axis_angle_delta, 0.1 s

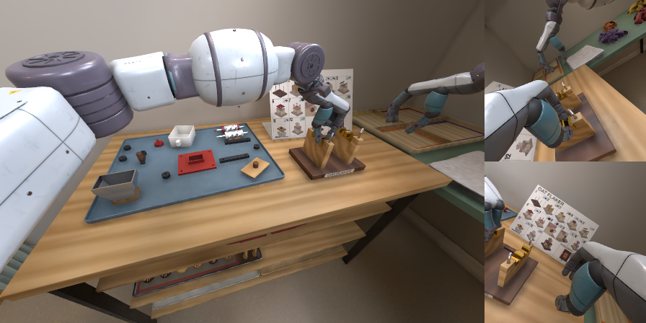R 705 -590 166, 10 4 -99, 99 10 10, 47, tips 21 25 153, 30 91 154, 6 92 154. L 704 -329 130, 2 -7 -100, -20 98 -7, 6, tips 22 -39 153, 24 -76 155, 9 -55 79. Camera 264 -9 400, 78 -8 -62, -11 -99 0

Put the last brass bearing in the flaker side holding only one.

right gripper: 4.6; thumb: 0.0 -0.1 0.0; middle: 0.0 -0.1 0.0
left position: 0.0 0.0 0.0; gripper: 0.7; thumb: 0.0 0.1 0.0; index: 0.0 -0.1 0.0; middle: 0.0 0.0 0.1
